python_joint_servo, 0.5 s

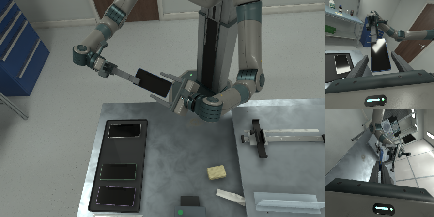R joints 57 3 -44 59 108 -84 50, 629 165 240, -40 87 -30, 40 46 80, 8. L joints 24 32 4 93 -73 95 -28, 581 248 236, 8 -97 -25, -83 -20 53, 87. Torso joints 805. Camera 904 730 929, -31 -47 -83, -73 67 -10
right.servo_j([0.997, 0.050, -0.760, 1.036, 1.893, -1.460, 0.864])
right.gripper.move(0.008)
left.servo_j([0.425, 0.556, 0.072, 1.626, -1.272, 1.653, -0.495])
left.gripper.move(0.087)
torso.move(0.805)

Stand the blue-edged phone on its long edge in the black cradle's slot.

right.servo_j([0.963, 0.083, -0.763, 1.134, 1.852, -1.377, 0.942])
right.gripper.move(0.000)
left.servo_j([0.452, 0.581, 0.088, 1.589, -1.259, 1.632, -0.427])
